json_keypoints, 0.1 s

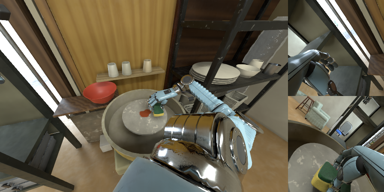R 198 -509 123, 7 0 -100, 81 59 5, 50, tips 16 51 128, 25 118 127, 6 117 127, -11 113 123, -28 115 106. L 600 -101 453, 0 0 -100, -100 0 0, 108, tips 16 -23 126, 25 -155 127, 6 -155 127, -11 -156 122, -28 -156 103. Camera 70 -77 579, 36 -70 -62, -89 -46 0
{"right": {"points": [189.7, -509.4, 243.0, 169.3, -530.1, 121.4, 225.8, -488.8, 125.1], "thumb": [16.4, 51.0, 127.9], "index": [25.3, 118.1, 127.4], "middle": [6.3, 117.1, 127.3], "ring": [-11.2, 113.1, 122.8], "little": [-28.0, 114.5, 106.2]}, "left": {"points": [599.9, -101.1, 573.1, 535.8, -101.1, 453.1, 663.8, -100.9, 453.1], "thumb": [16.1, -22.9, 126.3], "index": [24.9, -155.2, 127.3], "middle": [6.5, -155.1, 127.3], "ring": [-11.4, -155.9, 122.4], "little": [-28.0, -155.7, 103.1]}}

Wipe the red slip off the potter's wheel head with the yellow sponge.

{"right": {"points": [190.0, -513.0, 227.6, 171.0, -532.0, 105.9, 224.7, -492.0, 109.8], "thumb": [15.6, 53.5, 127.9], "index": [25.2, 116.6, 127.3], "middle": [6.3, 116.2, 127.1], "ring": [-11.2, 111.6, 122.6], "little": [-27.9, 114.4, 106.2]}, "left": {"points": [600.2, -101.2, 573.3, 536.2, -101.3, 453.3, 664.2, -101.1, 453.3]}}
